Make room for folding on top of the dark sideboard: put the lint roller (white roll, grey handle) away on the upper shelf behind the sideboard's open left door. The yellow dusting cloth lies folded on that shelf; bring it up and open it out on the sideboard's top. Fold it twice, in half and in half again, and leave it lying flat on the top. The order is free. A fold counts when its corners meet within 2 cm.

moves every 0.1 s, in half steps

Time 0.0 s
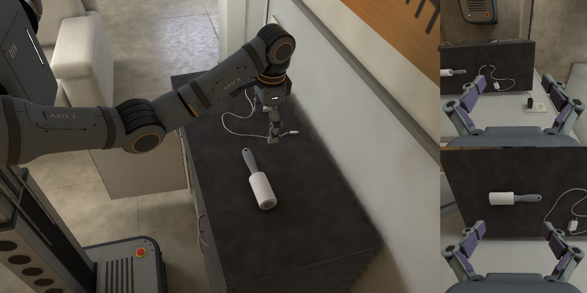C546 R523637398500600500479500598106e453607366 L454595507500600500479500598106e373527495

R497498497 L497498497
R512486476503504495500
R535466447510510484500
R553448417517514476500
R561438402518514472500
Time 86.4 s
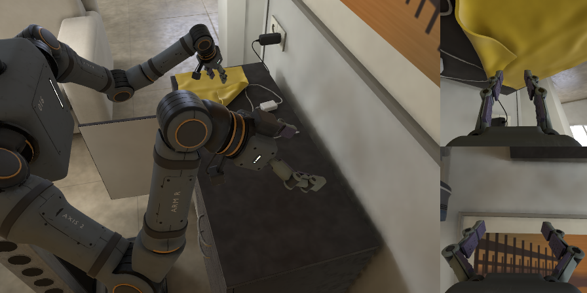C546 R531598336583553518479501598106e457641305 L492678510521591536416499554044e407659472

L500570500502498501500
L498546499
L499524498501500498486
L501510496
L505502495500500500475
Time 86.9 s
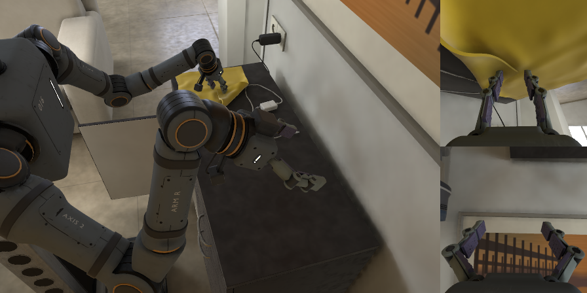C546 R531597337583553518479501598106e457641305 L492689510521591537415498553041e405661469

L508498494
L510498492500500500490
L511498490500500500490
L513498491500500500491
L511498490500500500490
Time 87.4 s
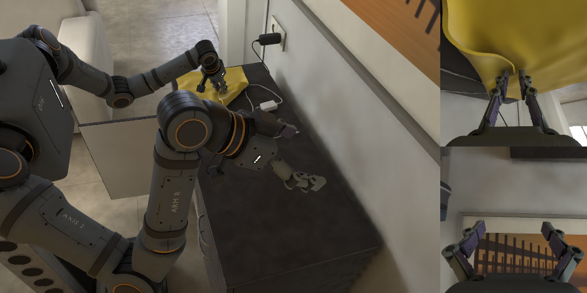C546 R531598337583553518479501598106e457641305 L495689509521591536415498553020e408661467

L508498494
L505498495501500498494
hold
hold
L498498499500500500500
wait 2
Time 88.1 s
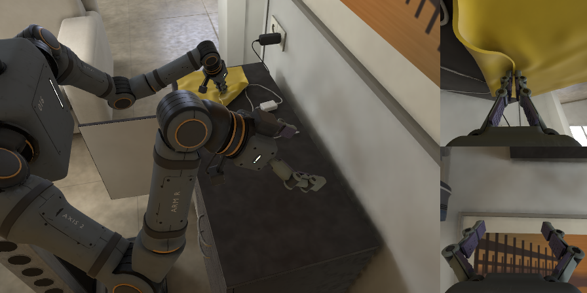C546 R531597337583553518479501598106e457641305 L496689508521591537415498553004e409661466

L519464482502500507500
L542432466507500514500
L568418448509500519500
L579432438513500522500
L584472433516500525500
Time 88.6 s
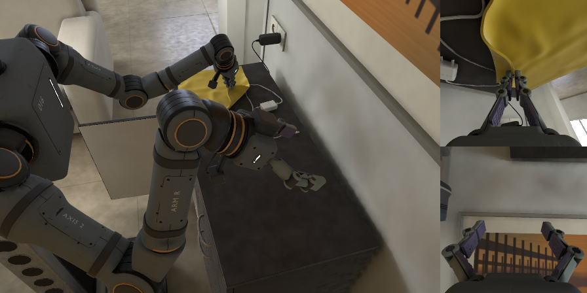C546 R531598337583553518479501598106e457641305 L506678501512591540416488552004e424654458

L584512433518500526500
L572542440517502521500
L557552451516502517500
L531540469
L512522485505502503513
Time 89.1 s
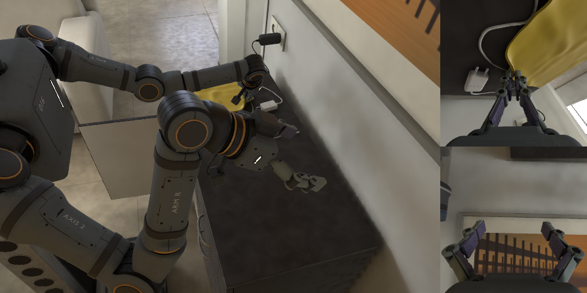C546 R531598336583553518479500598106e457641305 L520685489498586551419469550004e441636446

hold
hold
L496500501
hold
hold
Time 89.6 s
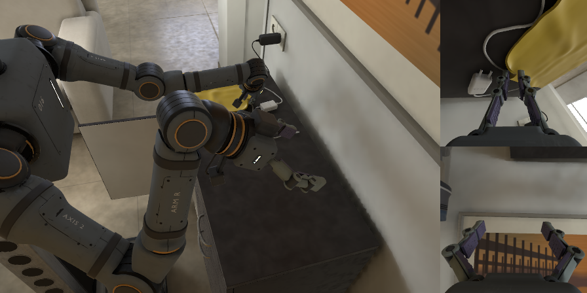C546 R531598336583553518479500598106e457641305 L521686489498586551419469550017e441635446

L496498501500500500517
L496496501
L496486501
L496450501
L492416500498500499500
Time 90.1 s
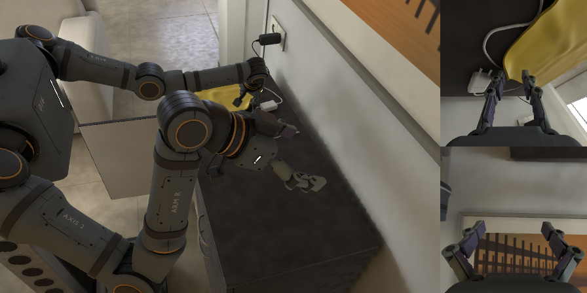C546 R531598336583553518479500598106e457641305 L521684489498586551419468550034e441635446

L476420498491508495500
L453448496484518490500
L433482497481528485500
L419500495480532480504
L413508491483536479500
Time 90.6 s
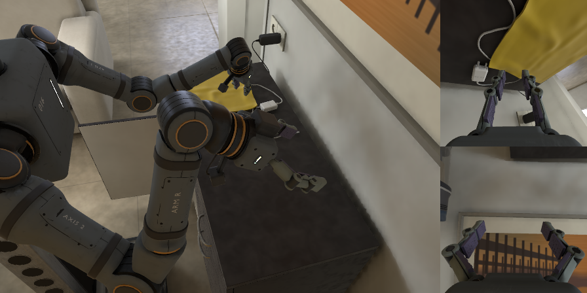C546 R531598336583553518478500598106e457641305 L512673488512590542425481563034e430651448

L410508488483538477505
L409504484487540478500
L406500481487540480500
L399496475488542484500
L392494469489544487500
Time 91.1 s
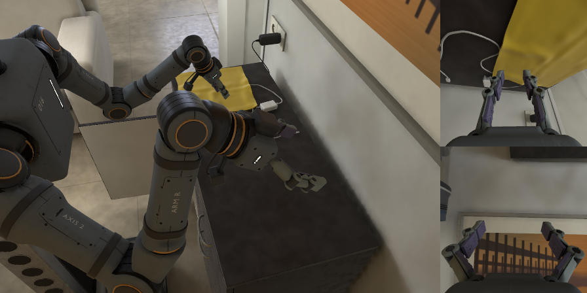C546 R531598336583553518478500598106e457641305 L495674485535590527442498581039e403667460

L384492463491546494500
L376490459494546500500
L383488456497540505500
L398488456499534510500
L411488460501530511500
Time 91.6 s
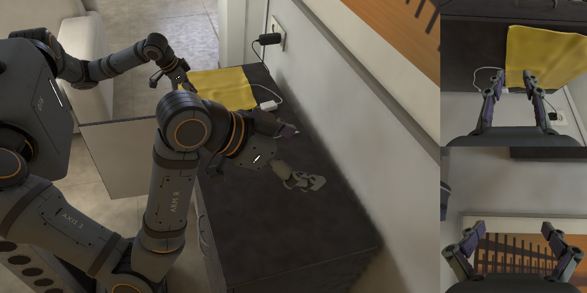C546 R531597337583553518478500598106e457641305 L469672477544589512471501596039e372654489

L440492469
L465496482498512506500
hold
hold
hold
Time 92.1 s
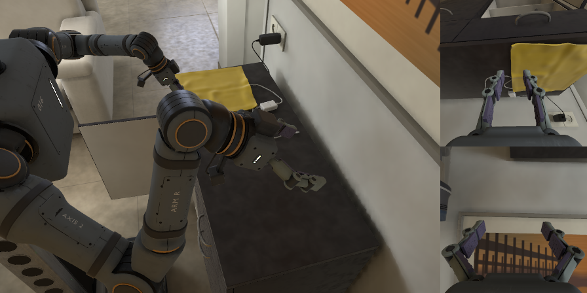C546 R531598337583553518479501598106e457641305 L462671474542590508480500598039e365635501

hold
L494538500508500502500
L492574500514500504500
L490598497514500504500
L490590499
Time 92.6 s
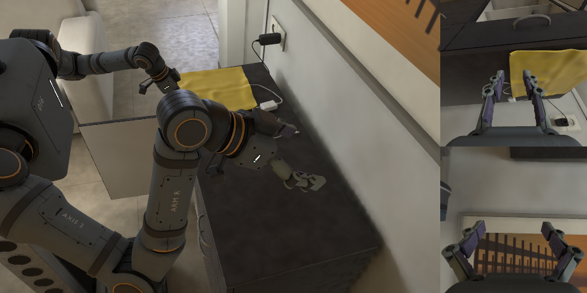C546 R531597337583553518479501598106e457641305 L461681474541591512481495598039e364653488

L492566500
L494540500502498501489
L495518503
L497506505500500500478
L495500509
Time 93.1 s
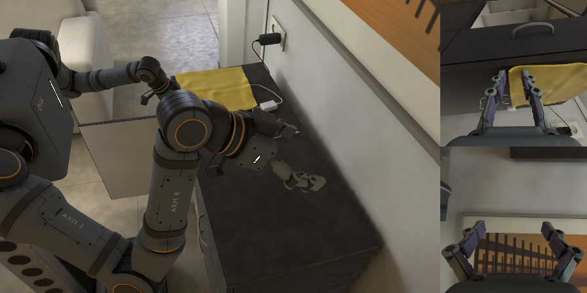C546 R531597337583553518479501598106e457641305 L461690474540591514480493598027e361660480

L494498513500500500490
L494496515500500500491
L494496515500500500492
L496496514500500500494
L496498514
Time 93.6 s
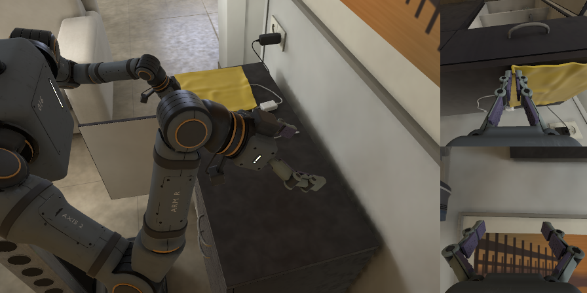C546 R531597337583553518479501598106e457641305 L460690477540591514481493598007e359654486

hold
L497498505
hold
hold
hold
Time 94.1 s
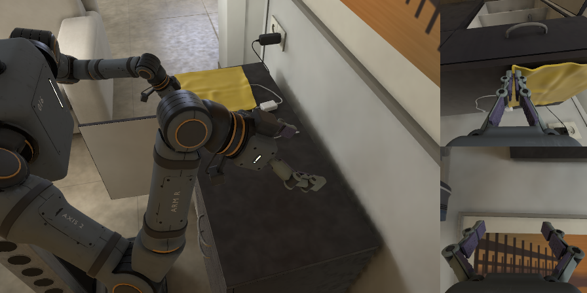C546 R531598337583553518479501598106e457641305 L460690478540591514481493598003e359652488

hold
hold
L494466531495500511500
L487436563491498525500
L484414591487498532500
L481412601484496535500
